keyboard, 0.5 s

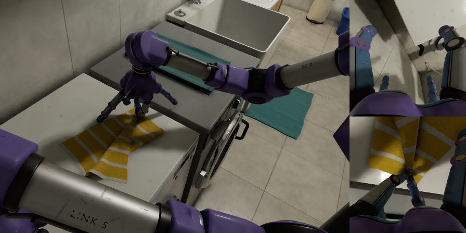R -41 703 708, -1 100 0, -44 -1 90, 0, tips 0 -9 183, 140 0 163, 0 7 182, -139 0 163. L -191 515 159, 0 100 -4, 22 4 98, 195, tips 0 110 179, 110 0 179, 0 -110 179, -110 0 179. Camera 725, 9 70 71, 99 -12 0

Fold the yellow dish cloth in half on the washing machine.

R> a9 r5 w22 index -13 0 9 ring 13 0 9
